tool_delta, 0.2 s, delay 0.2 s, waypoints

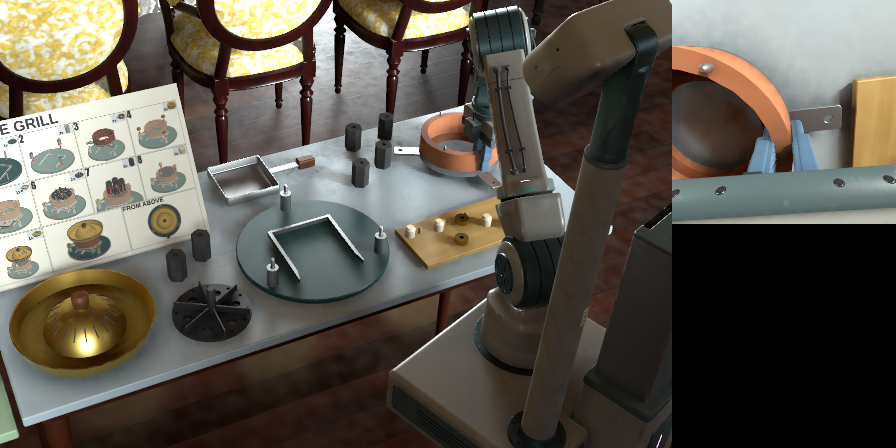R 348 1217 1708, 1 100 -2, 45 -2 -89, 14. Base. Camera 1259, 2 63 77, 100 -3 0

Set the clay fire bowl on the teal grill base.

R500500481502501501486
